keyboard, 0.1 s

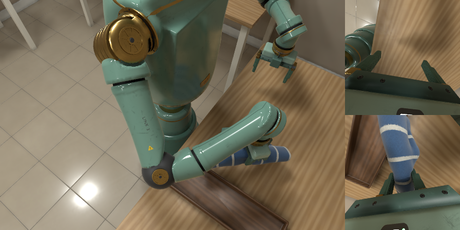R 231 747 333, 0 100 0, -17 0 99, 43. L 375 747 670, -1 100 0, 89 1 -46, 110. Base. Camera 878, 0 84 54, 100 0 0

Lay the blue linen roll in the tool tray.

R> a6 s11 e3 x2
